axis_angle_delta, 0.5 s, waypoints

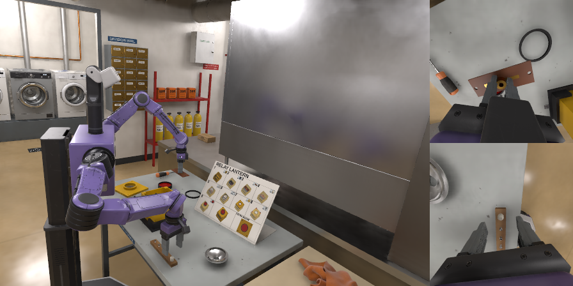R 346 -392 78, -1 0 -100, -86 -51 0, 63. L 519 295 126, 1 0 -100, -16 -99 0, 21. Base. Camera 148 -1345 809, 33 90 -28, 95 -32 8

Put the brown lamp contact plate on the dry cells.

right position: 0.0 0.0 0.0; rotation: 0.38 -0.92 -0.05 0.1
left position: -9.7 -18.7 6.7; rotation: -0.42 0.89 -0.19 0.5; gripper: 0.0
base: 0.0 0.0 0.0
